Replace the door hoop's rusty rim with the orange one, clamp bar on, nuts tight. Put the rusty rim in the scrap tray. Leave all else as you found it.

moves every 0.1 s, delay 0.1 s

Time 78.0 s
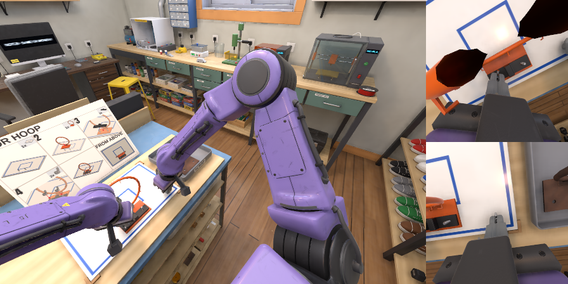C540 R457645348474595517555500584003e526529327 L432640315490596525595502531003e412542236

L500502502500503501515
L500500502
L502494500e497499497
R500499500 L504485495
R500491500 L505481486500497500500
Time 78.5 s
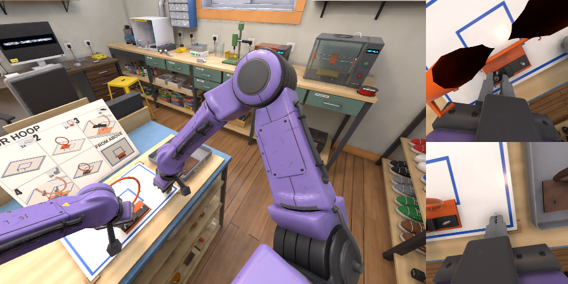C540 R457645348474595517555501584003e526529326 L433639315489596525596503529018e412542235

R500482499 L503482477501491499500
R496476495500498500500 L501484463501484497500
R490478488500496500500e510495497 L498485452501478497540e503469466
R479484476500491500500e499499497 L496484443501474497540
R471490467500488500500e488501497 L495483438501473498540
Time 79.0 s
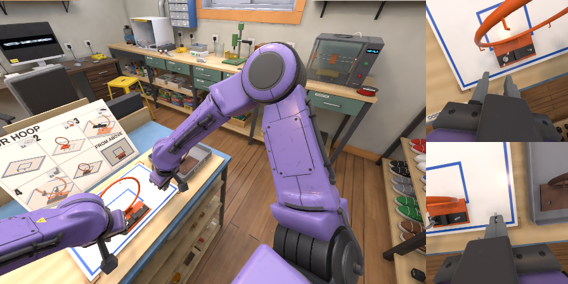C540 R455637346473595516552500585003e529526326 L433632301487596524588500547049e413532226

R467495463500486500500e480503496 L495483438500473499536
R468498464500486500500e478504497 L496484440499474500500
R475502470500489500500e481505497 L496487448499477500500
R483503478500492500500 L496489457499481500500
R489504487 L496493469499486500500
